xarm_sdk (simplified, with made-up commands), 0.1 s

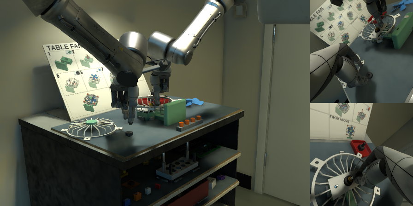R 632 -63 61, 0 1 -100, 72 -69 -1, 6, tips 16 33 134, 18 64 134, 7 47 73, -11 44 65. L 519 147 68, 0 0 -100, -95 30 0, 19, tips 14 -26 134, 16 -75 135, 7 -46 80, -11 -44 71. Camera -245 675 346, 75 -62 -25, -64 -77 -2
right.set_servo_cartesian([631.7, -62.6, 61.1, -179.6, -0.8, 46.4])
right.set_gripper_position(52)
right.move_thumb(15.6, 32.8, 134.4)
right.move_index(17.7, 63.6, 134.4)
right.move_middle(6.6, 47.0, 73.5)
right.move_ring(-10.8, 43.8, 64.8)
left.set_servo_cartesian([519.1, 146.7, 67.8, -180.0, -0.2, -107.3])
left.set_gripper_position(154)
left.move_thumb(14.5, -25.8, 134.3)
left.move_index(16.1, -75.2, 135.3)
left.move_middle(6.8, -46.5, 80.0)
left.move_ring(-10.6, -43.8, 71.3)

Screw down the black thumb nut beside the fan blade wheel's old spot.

right.set_servo_cartesian([631.1, -61.0, 61.0, -180.3, 0.0, 35.9])
right.set_gripper_position(0)
right.move_thumb(17.6, 52.8, 128.4)
right.move_index(19.9, 49.0, 128.8)
right.move_middle(6.6, 47.0, 71.3)
right.move_ring(-10.9, 44.8, 61.8)
left.set_servo_cartesian([519.2, 146.9, 67.4, -180.0, -0.2, -107.3])
left.set_gripper_position(153)
left.move_thumb(14.4, -25.1, 134.0)
left.move_index(15.8, -74.6, 135.2)
left.move_middle(6.7, -46.6, 80.3)
left.move_ring(-10.6, -43.8, 71.4)
